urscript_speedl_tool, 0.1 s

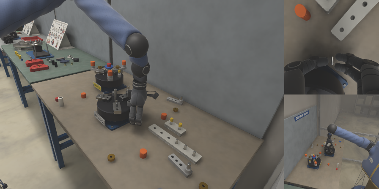R 4 510 675, -1 100 0, -16 0 -99, 17, tips 0 -20 158, 15 19 160, -15 19 160. Base. Camera 540, 2 48 88, 100 -5 0

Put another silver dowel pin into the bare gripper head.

speedl(in_tool([-0.004, 0.006, 0.056, 0.00, -0.01, -0.07]), a=5)
rq_move(227)
set_thumb([0.000, 0.000, 0.000])
set_index([0.000, 0.000, 0.000])
set_middle([0.000, 0.000, 0.000])
set_base([0.000, 0.000, 0.00])
